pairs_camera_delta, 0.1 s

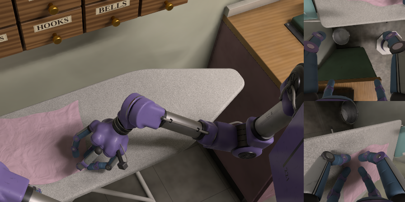R -213 185 1355, -65 59 48, -72 -68 -13, 37, tips 0 -28 179, 29 0 179, 0 29 179, -29 0 178. L -335 316 1030, -9 58 81, 39 -73 56, 195, tips 0 110 179, 110 0 179, 0 -110 179, -110 0 179. Camera 2136, 9 -58 -81

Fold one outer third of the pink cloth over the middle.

R: position x=+1 y=-1 z=+3 rotation rx=+0.1 ry=+0.0 rz=+0.0 grip=-8 thumb thumb_x=+0 thumb_y=+4 thumb_z=+0 index index_x=-5 index_y=+0 index_z=+0 middle middle_x=+0 middle_y=-5 middle_z=+0 ring ring_x=+4 ring_y=+0 ring_z=+1 | L: position x=+0 y=+0 z=+0
